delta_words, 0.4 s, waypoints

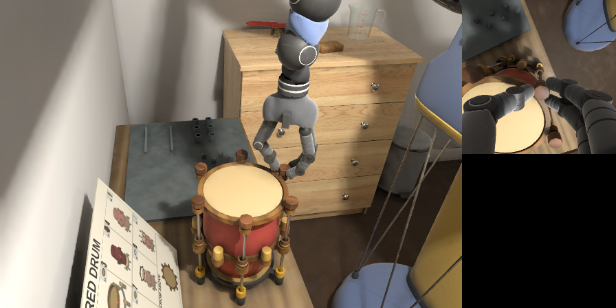R 131 510 678, 1 100 -1, 95 -1 -30, 16, tips 0 -19 175, 15 19 177, -15 21 178. Base. Camera 782, 2 58 81, 100 -3 0

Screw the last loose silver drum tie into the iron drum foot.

R right 2 cw 46 close 15t500508497i500494498m500490497 B500500500
